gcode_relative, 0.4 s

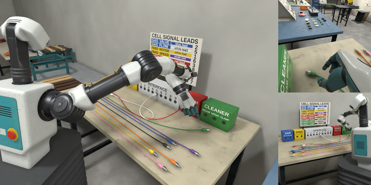R 426 -659 94, 18 -47 -86, -94 -34 0, 13, tips 15 27 125, 15 66 126, 6 44 74, -10 40 66, -21 39 60. Base. Camera -434 -605 587, 87 26 -42, 29 -96 1

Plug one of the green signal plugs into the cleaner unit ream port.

G91 G1 X0.5 Y-33.8 Z-37.2 A0.0 B0.0 C0.0 S13.1
